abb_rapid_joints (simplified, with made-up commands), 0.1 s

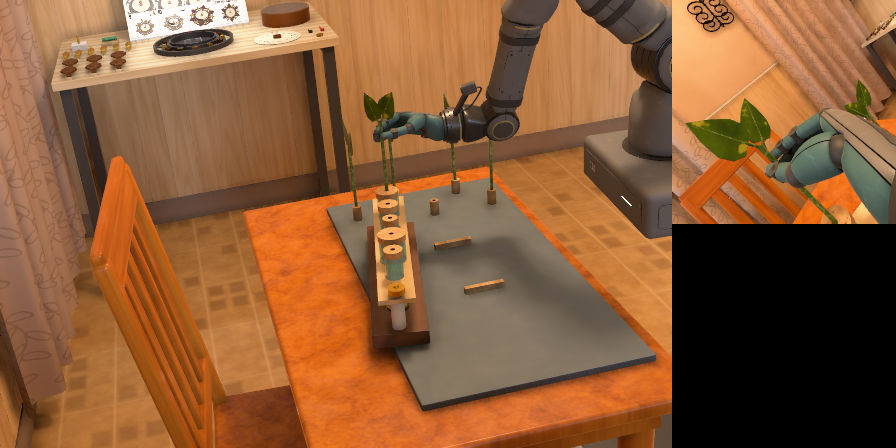R joints -5 40 -25 130 -12 -81 107, 544 -78 252, 82 58 -1, 58 -82 1, 3, tips 13 30 105, 18 46 106, 4 46 105. Torso joints 573. Base. Camera 752 1483 845, -6 -90 -43, -99 12 -11
MoveAbsJ [-5.2,39.7,-24.9,130.2,-12.5,-80.6,107.4], v10, fine, tool0;
g_MoveTo 3.3;
Set_thumb [12.5,30.3,104.8];
Set_index [17.8,46.1,105.5];
Set_middle [3.8,46.3,105.5];
Set_torso [572.9];
Set_base [0.0,0.0,0.0];

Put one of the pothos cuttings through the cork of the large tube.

MoveAbsJ [-4.4,42.5,-24.0,129.2,-11.5,-83.1,107.4], v150, fine, tool0;
g_MoveTo 0.9;
Set_thumb [12.6,31.8,104.4];
Set_index [17.6,44.9,105.1];
Set_middle [3.9,44.8,104.4];
Set_base [0.2,0.1,0.0];
